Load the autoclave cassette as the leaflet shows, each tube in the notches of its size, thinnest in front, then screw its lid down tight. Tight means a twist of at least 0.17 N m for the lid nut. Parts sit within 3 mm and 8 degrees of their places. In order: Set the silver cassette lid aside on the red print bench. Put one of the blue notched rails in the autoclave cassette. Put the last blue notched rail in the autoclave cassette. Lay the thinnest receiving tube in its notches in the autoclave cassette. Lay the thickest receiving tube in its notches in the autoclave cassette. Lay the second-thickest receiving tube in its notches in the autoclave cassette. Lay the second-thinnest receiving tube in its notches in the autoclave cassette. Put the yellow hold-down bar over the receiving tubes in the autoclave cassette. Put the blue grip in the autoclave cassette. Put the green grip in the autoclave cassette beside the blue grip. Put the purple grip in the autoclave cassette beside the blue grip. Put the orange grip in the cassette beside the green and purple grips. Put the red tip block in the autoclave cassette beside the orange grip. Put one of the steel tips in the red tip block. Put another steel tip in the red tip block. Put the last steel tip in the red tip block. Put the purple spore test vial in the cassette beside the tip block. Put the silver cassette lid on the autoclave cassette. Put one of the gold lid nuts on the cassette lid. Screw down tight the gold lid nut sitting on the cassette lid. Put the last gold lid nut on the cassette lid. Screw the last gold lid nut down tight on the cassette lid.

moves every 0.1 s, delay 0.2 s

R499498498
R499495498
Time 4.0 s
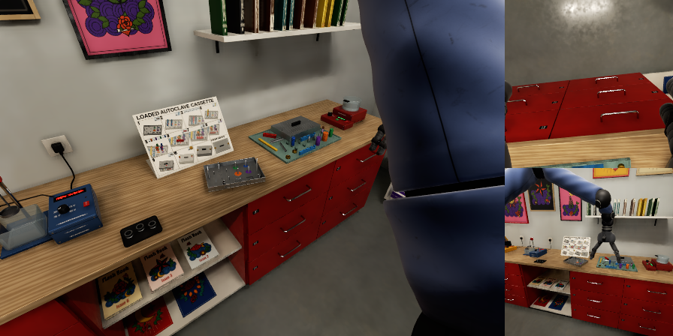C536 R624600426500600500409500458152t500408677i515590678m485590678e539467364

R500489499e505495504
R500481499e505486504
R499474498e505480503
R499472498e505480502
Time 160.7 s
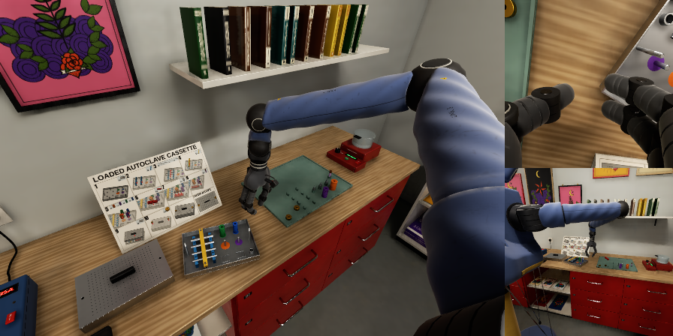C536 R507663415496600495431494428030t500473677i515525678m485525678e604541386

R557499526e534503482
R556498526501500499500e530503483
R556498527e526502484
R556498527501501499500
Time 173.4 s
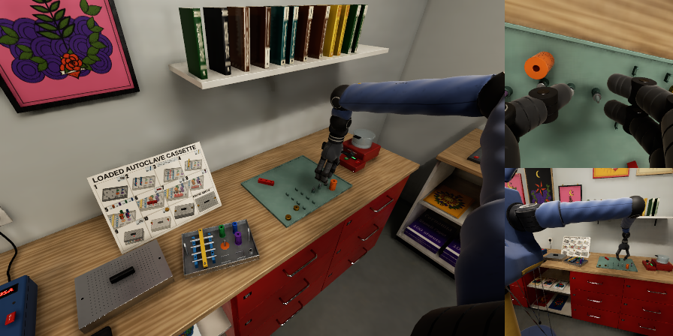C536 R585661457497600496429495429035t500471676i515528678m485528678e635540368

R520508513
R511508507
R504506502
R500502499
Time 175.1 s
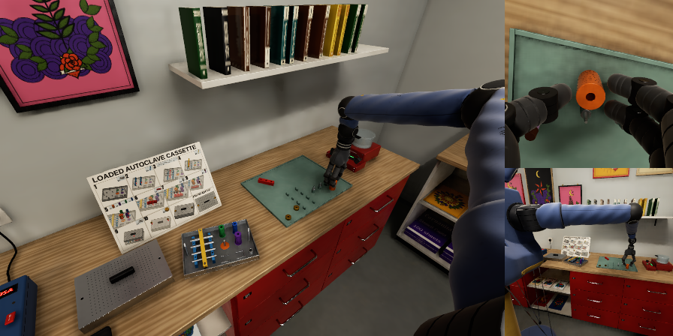C536 R597675466498600497429497429035t500471676i515528678m485528678e632549371

Rt500504500i500496500m500495500
Rt500505500i500495500
Rt500505500i500495500m500494500
Rt500505500i500495500m500494500
Rt500505500i500495500m500494500
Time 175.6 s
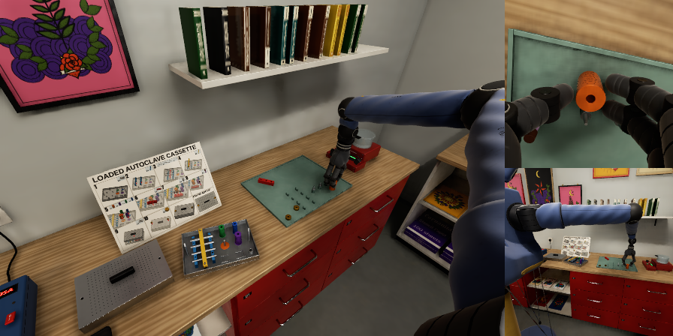C536 R597675466498600497429497429029t500474676i515525678m485524678e632549371

Rt500499500i500495500m500494500
Rt500502499i500499499m500498499
Rt500507497i500496498m500495497
Rt500513496i500494498m500493497
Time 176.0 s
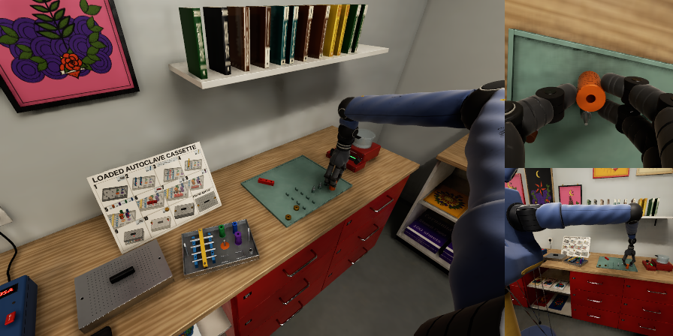C536 R597675466498600497429497429021t500476677i515521678m485520679e632549371

Rt500513496i500493498m500492497
hold
Ri500492497m500491497
hold
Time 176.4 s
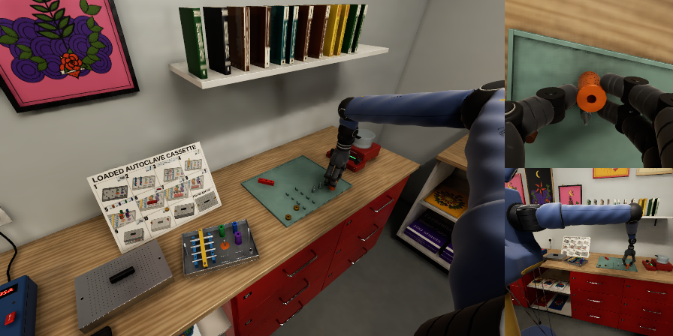C536 R597675466498600497429497429019t500478676i515521678m485519678e632549371

R499497498
hold
hold
hold
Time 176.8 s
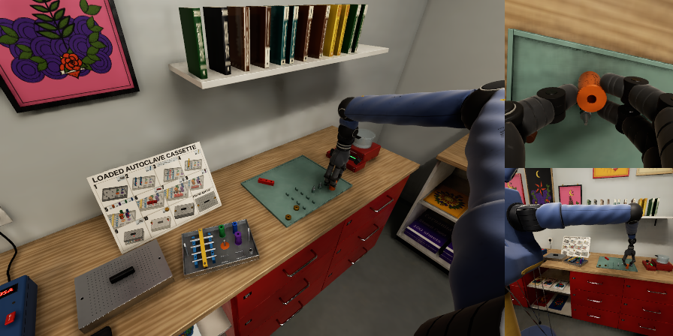C536 R597675466498600497429497429019t500479676i515520678m485519678e633549371

R499490498
R498482498
R495471496
R489464492
R475463483
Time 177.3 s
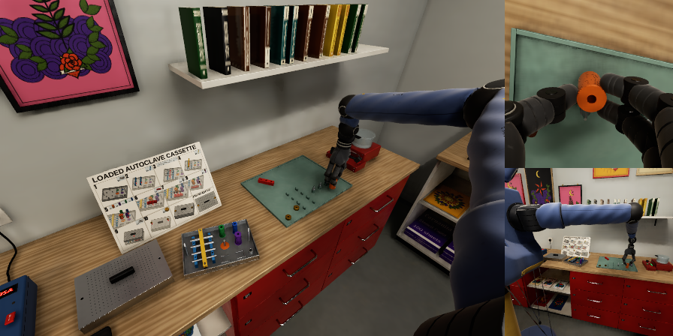C536 R597672465498600498429497429019t500479676i515520678m485519678e633548370

R462469475e502488497
R453480468e498490500
R449488465
R447495463
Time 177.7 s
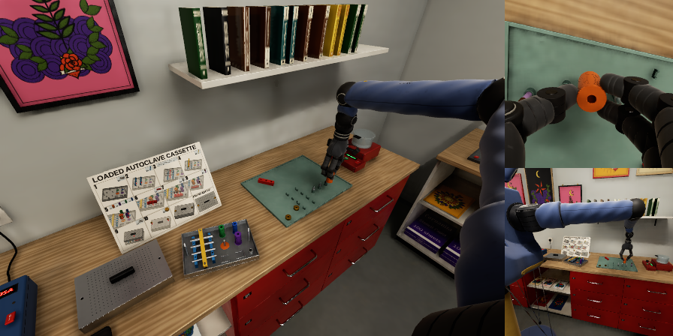C536 R587659460498600498429497429019t500479676i515520678m485519678e637543367

R446496463
R445498463499499501500e488498509
R444498464e485497511
R444498464e482498513
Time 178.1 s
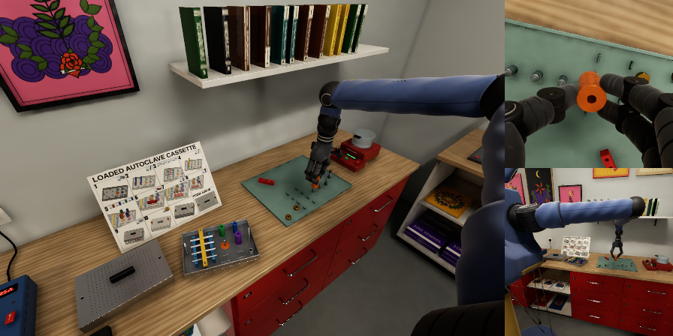C536 R566655445499600498429498429019t500479676i515520678m485519678e636541367

R446499463e481499513
R446499464499499501500e477499515
R447499465e475500516
R446498465e472499517
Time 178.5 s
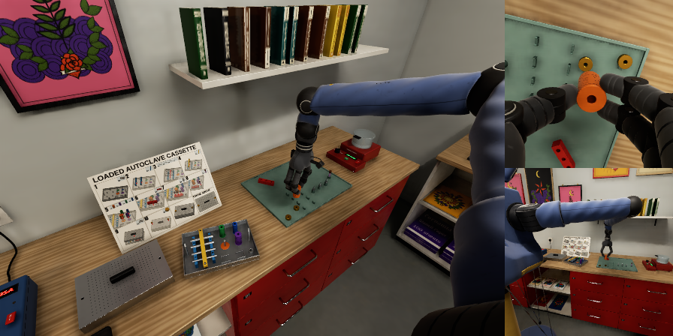C536 R544656431499600498430498429019t500479676i515520678m485519678e630539372

R447498464e470500517
R446498464500499500500e467499518
R445499463e465497518
R445499463e462499518
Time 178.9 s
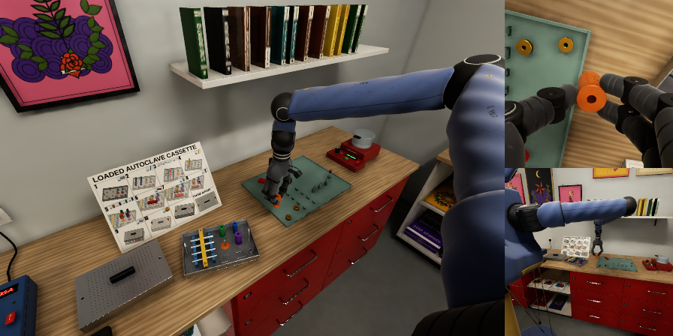C536 R522656416499600498430498428019t500479676i515520678m485519678e618538379

R448500465e461501517
R449501466499499501500e460502516
R451503467e460502514
R456505470
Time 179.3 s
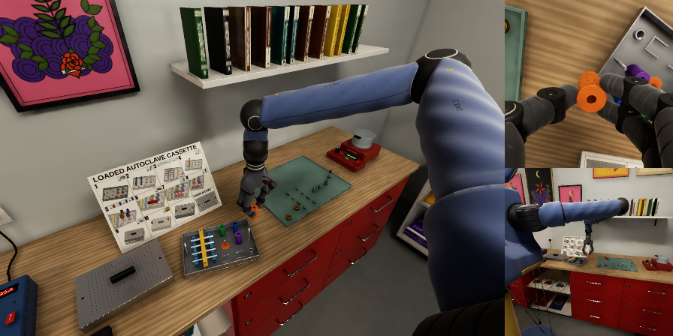C536 R500656402499600498431498428019t500479676i515520677m485519678e601536387

R462508475
R471512481
R480516485
R489515491
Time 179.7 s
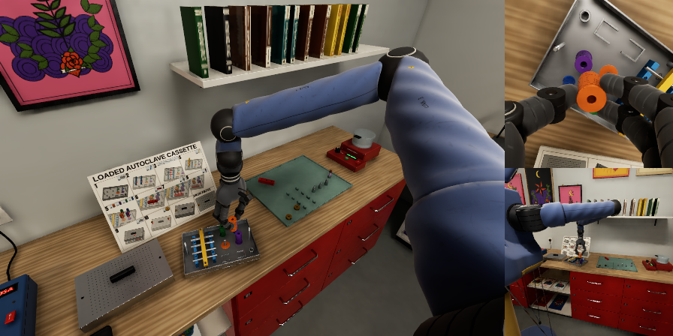C536 R482658390499600498431498427019t500479676i515520677m485519678e584537392

R495511495
hold
hold
hold
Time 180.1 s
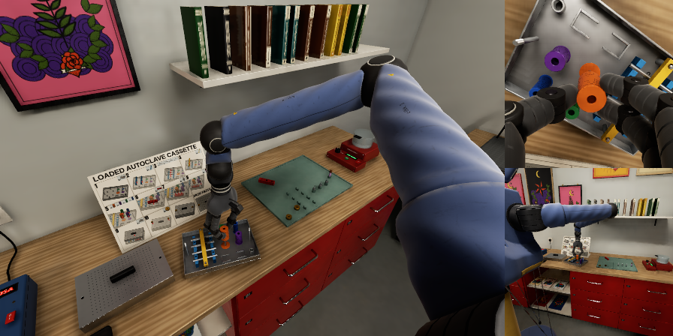C536 R476665386499600497431497427019t500479676i515520677m485519678e578541394

R499499498
R499500498501500501500
R499501498e503501500
R500501499e502501500
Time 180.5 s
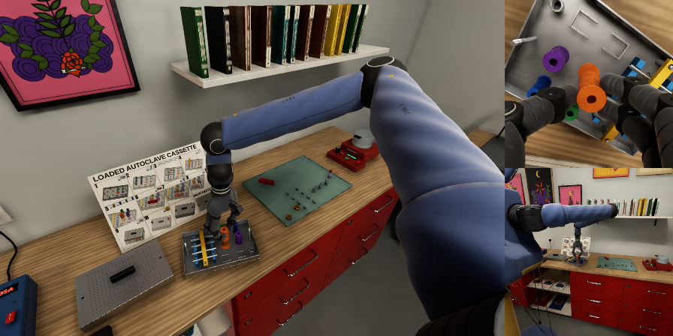C536 R476665386498600497431497427019t500479676i515520677m485519678e578542394

R499501499e500501500
R500502498
R500501498
R500502498
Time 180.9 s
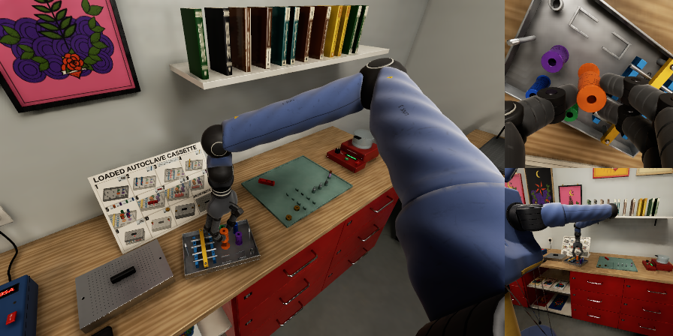C536 R476667386497600498431497427019t500479676i515520677m485519678e578542394

R500503498
R500503498
R500504498
R500505499
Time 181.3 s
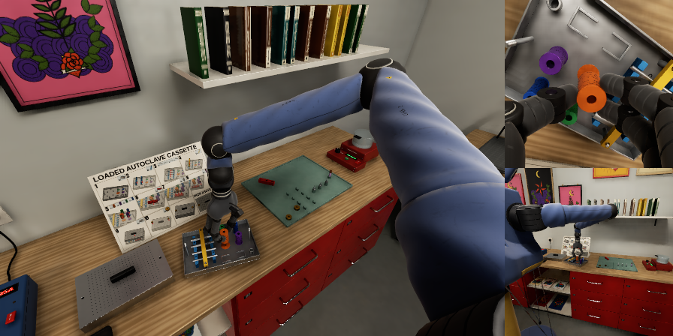C536 R476668385497600498431497427019t500479676i515520677m485519678e578543394

R500505499
R500504499
R499504499
R499504499
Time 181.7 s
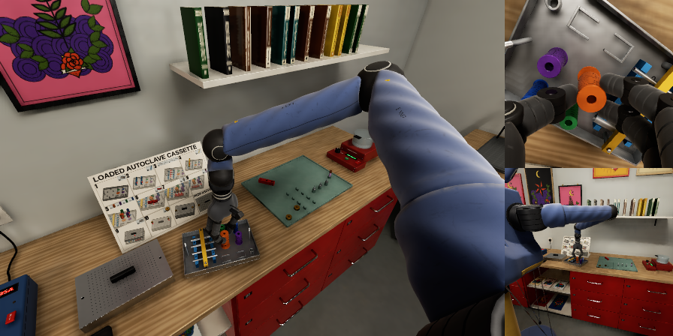C536 R476671385497600498431497427019t500479676i515520677m485519678e578545395

R499504498
R499504498
R499504498
R499504499
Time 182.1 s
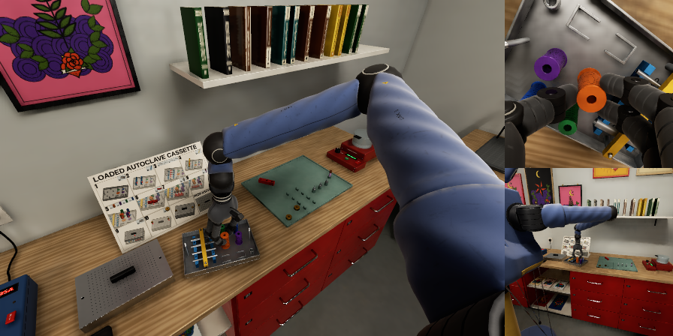C536 R476673385497600498431497427019t500479676i515520677m485519678e577546395

R499503499
hold
R500500498
hold
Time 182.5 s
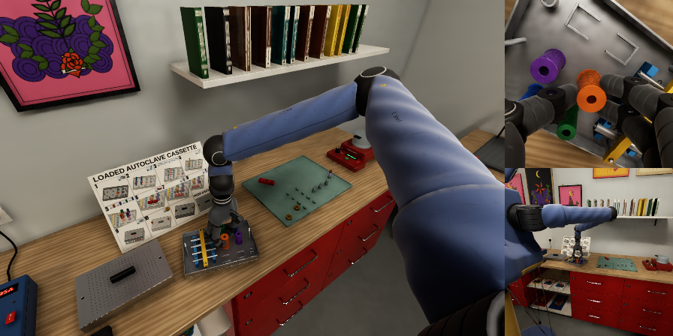C536 R476675385497600498431497427019t500479676i515520677m485519678e576548395

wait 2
Rt500506498i500496499m500495498
Rt500500501i500499500m500499500
Rt500499500i500502500m500502500
Rt500498500i500503500m500503500
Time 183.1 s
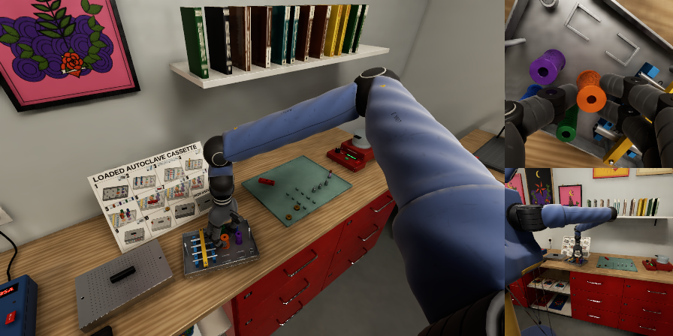C536 R476676385497600498431497427019t500478676i515520677m485519678e577548395

Rt500497499i500504500m500503500
hold
Ri500501500m500503500
R499498499i500501500
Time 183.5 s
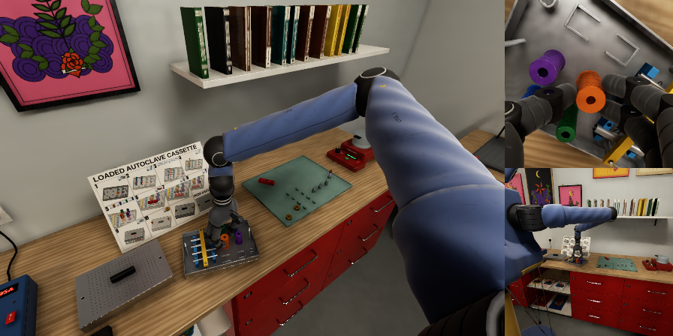C536 R476676385497600498431497427025t500475677i515523678m485522678e577548395

hold
hold
R500494499
R500486499
R501480502e505488498
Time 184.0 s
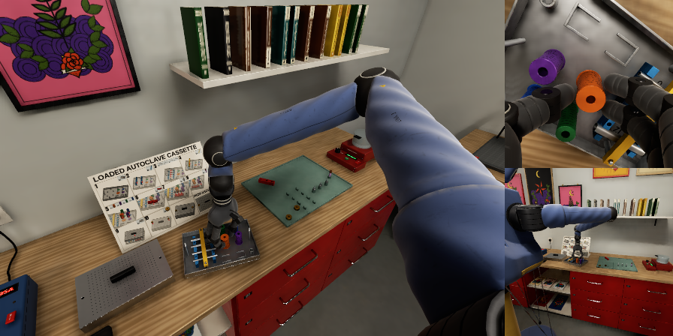C536 R476676385497600498431497427029t500474676i515525678m485525678e577548395

R505479509500499500500
R510483521500494500500t500491501i500509501m500509500
R517491535500485500500t500482501i500517501m500517500
R521496545500476500500t500476500i500524500m500523500
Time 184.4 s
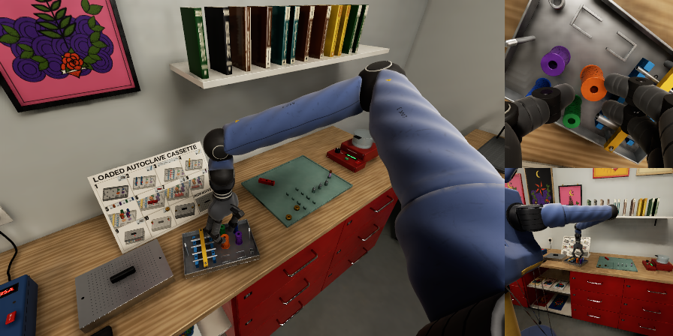C536 R477669387497600498432497427029t500474676i515525678m485525678e579544394

R522497547500469500500t500478500i500522500m500522500e511492496
R521497546501464500500e506490497
R521498545501462500500e506490497
R521498545502462500500e503492498
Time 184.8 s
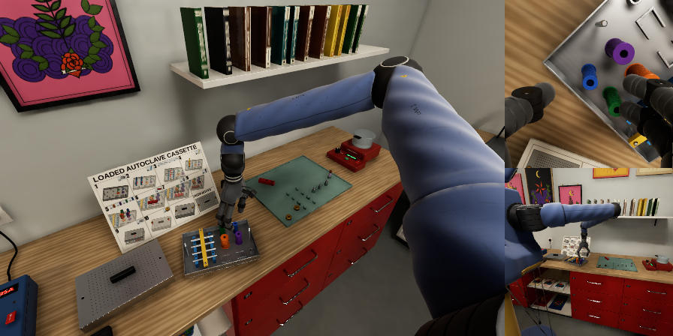C536 R484667404497600497458496409076t500450677i515548679m485548679e585541392

R521498546502462500500e500493499
R521498547502462500500e496493500
R521499547502461500500e495493500
R520498546502460500500e491493501
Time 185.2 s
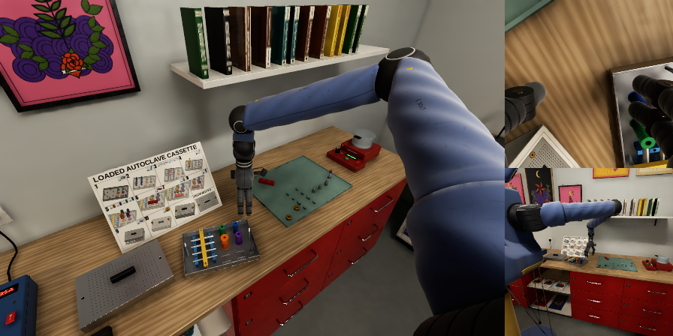C536 R493667424499600497512497401089t500444677i515554679m485555678e587536391

R520498547502460500500e487493502
R520498548502460500500e486493502
R521499547502460500500e483495503
R522499545502462500500e486501503
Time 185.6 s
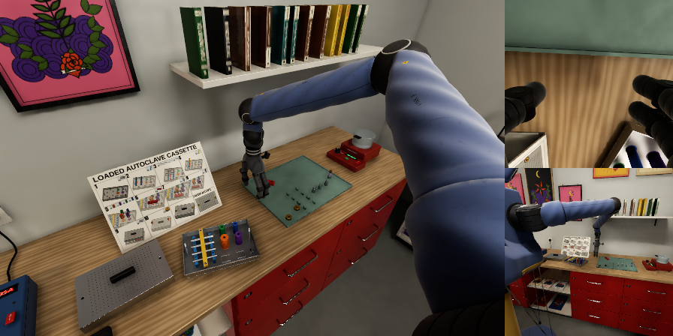C536 R502667444500600497564498423089t500444677i515554679m485555678e584532391

R521500544502468500500e490516505
R519502541502476500500e494528506
R515505533502485500500e495531506
R511507524501492500500e494528505
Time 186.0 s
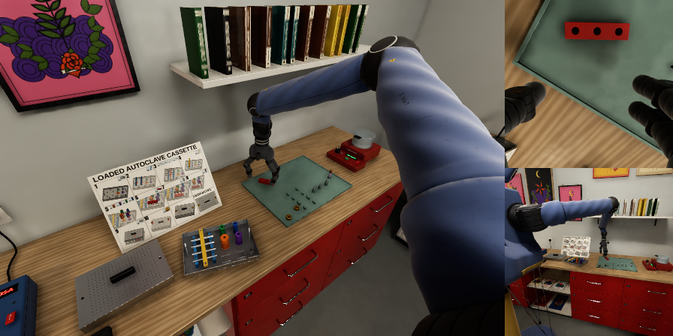C536 R511667465500600499594499467089t500444677i515554679m485555678e579532392

R507507513e494523504
R503506505e494516503
R502503500e496511502
hold
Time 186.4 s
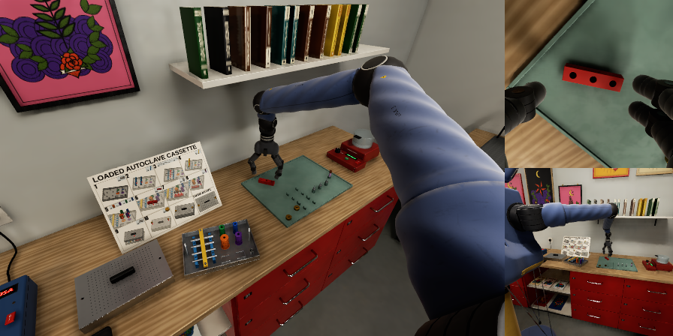C536 R516671476500600499598500481089t500444677i515554679m485555678e577542394

hold
hold
R500506499
R501514498501499500500
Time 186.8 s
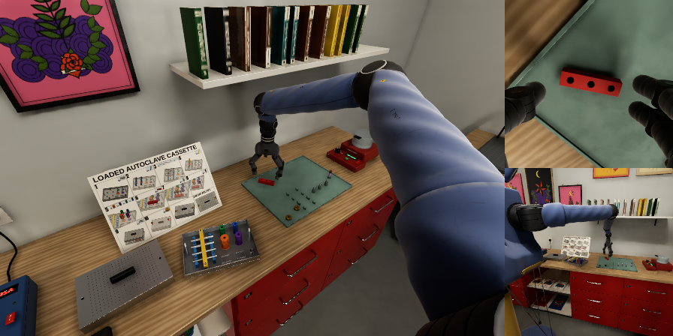C536 R517672476500600500598500481089t500444677i515554679m485555678e577544394

R501518498
R501516499
R499511499
R499506498
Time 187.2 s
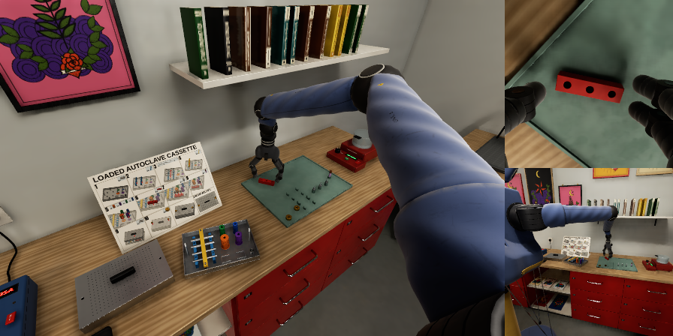C536 R518677476500600500598500482089t500444677i515554679m485555678e577547394

R500502498
hold
hold
Rt500503500i500497500m500496500
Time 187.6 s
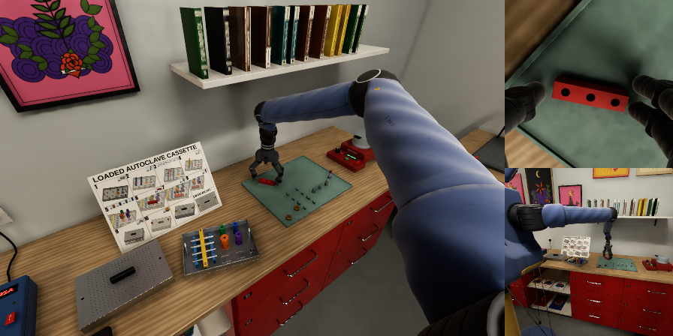C536 R517681476500600500598500482089t500444677i515554679m485555678e577549395

Rt500511500i500489500m500489500
Rt500511500m500489500
Rt500511500i500489500m500489500
Rt500503499i500500499m500497499
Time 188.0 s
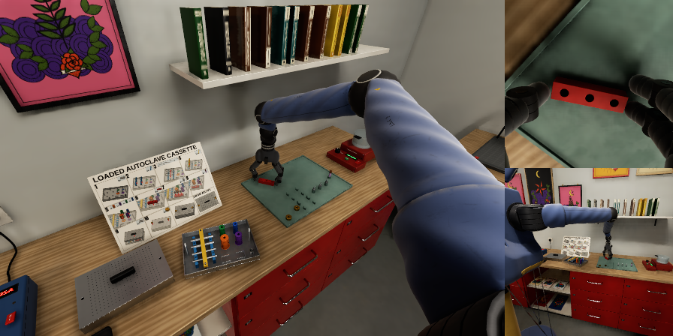C536 R518681476500600500598500482076t500450677i515548679m485549679e577549395

Rt500510498i500496499m500491499
Rt500517496i500491498m500485497
Rt500518496i500490498m500483497
Rt500521496i500489498m500477496
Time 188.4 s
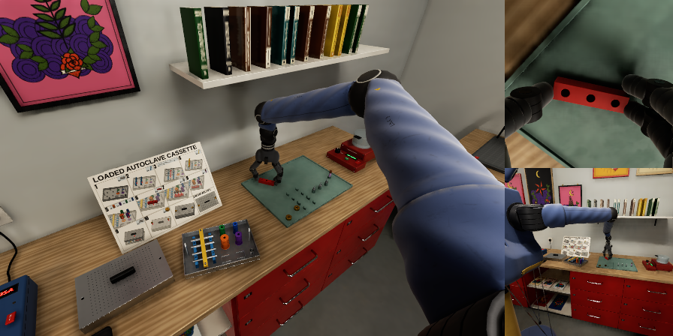C536 R518681476500600500598500482070t500453677i515542678m485549678e577549395

Rt500519497i500492499m500475497
Rm500473496
hold
hold
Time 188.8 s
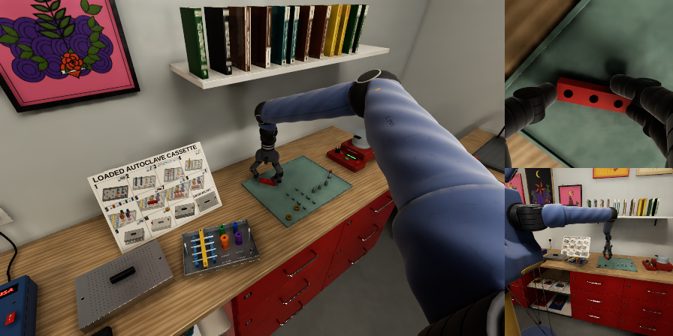C536 R518681476500600500598500482062t500456676i515529676m485551678e577549395

R499490498
R500481497
R501469492502499501500
R503462484504499502500
R504460470505497504500
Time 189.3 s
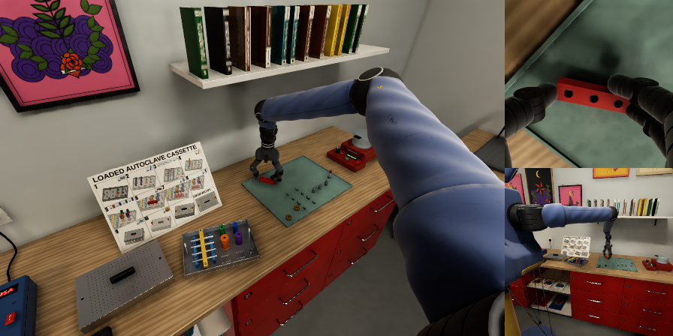C536 R518678476500600500598500482061t500456676i515528676m485551678e578547394

R505465456505495504500
R506476444500492500500
R505487437494490496500e518487491
R502495435493489495500
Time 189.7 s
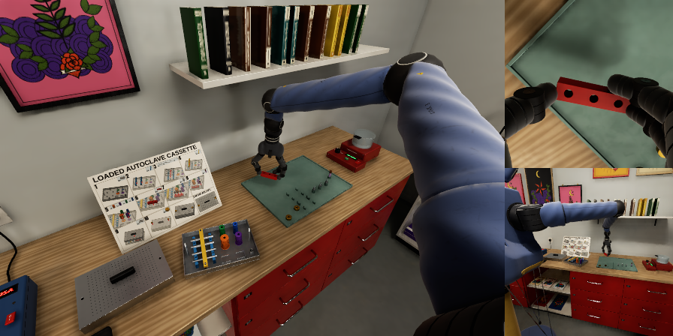C536 R519663465496600508599505486061t500456676i515528676m485551678e597538388

R500498434495488497500
R497499433496488498500
R491498432497489499500e512498494
R484498434498489499500e506497497
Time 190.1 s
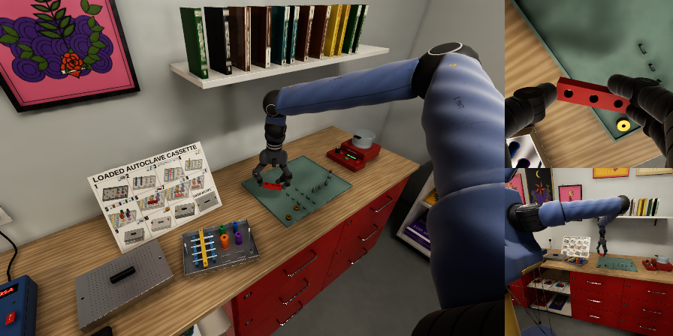C536 R521660439500600502600500501061t500456676i515528676m485551678e607533383

R479499436499489500500e499498500
R472500440499488500500
R466500444498488500500
R459500449498489499500
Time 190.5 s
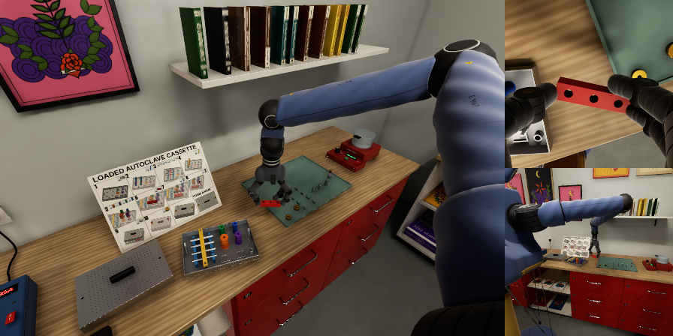C536 R515659413500600502599500517061t500456676i515528676m485551678e610532382

R454502451499489500500e459496515
R455507453499489500500
R458512455499490500500
R466520463499493500500
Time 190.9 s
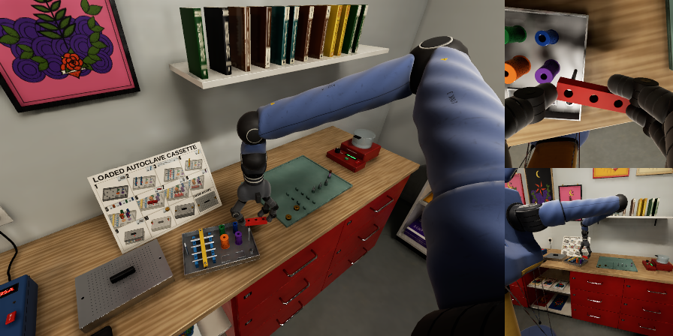C536 R500660391501600501594499533061t500456676i515528676m485551678e597530387

R473526471499496501500
R483528481499498501500
R491525490500499501500e486517505
R497519495
